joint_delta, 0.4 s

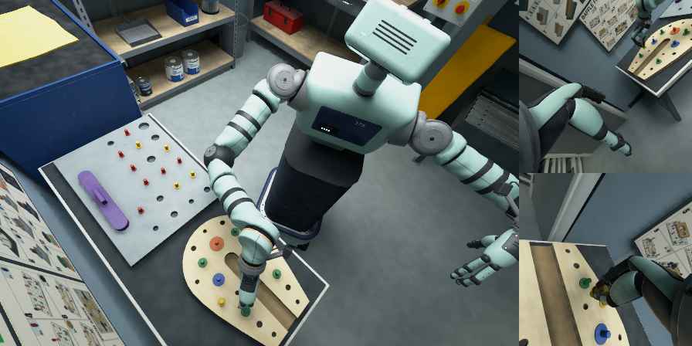R joints 71 33 -38 83 66 -96 68, 665 -102 108, -1 0 -100, 99 14 -1, 4, tips 12 29 104, 19 45 105, 3 46 105. L joints 50 79 8 119 130 -118 61, 459 306 322, 0 0 -100, -91 42 0, 81, tips 13 10 103, 18 -89 104, 3 -90 105. Torso joints 155. Base. Camera 743 -134 794, -54 -8 -84, -34 93 13

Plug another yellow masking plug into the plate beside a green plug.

R581385470276442638373496t501508497i499493497m500498499 L500500500501500500500500 B500500500
